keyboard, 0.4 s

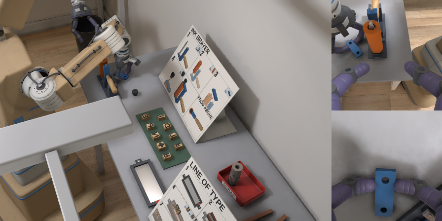R -150 1268 1362, 0 100 0, -46 0 -89, 20, tips 0 -20 129, 0 16 130. L -309 1100 1438, 28 71 -65, -92 0 -39, 46, tips 0 32 146, 0 -31 147. Base. Camera 1266, 3 74 68, 100 -4 0

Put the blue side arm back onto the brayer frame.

R> r6 x16 thumb 0 4 -2 index 0 -5 -3
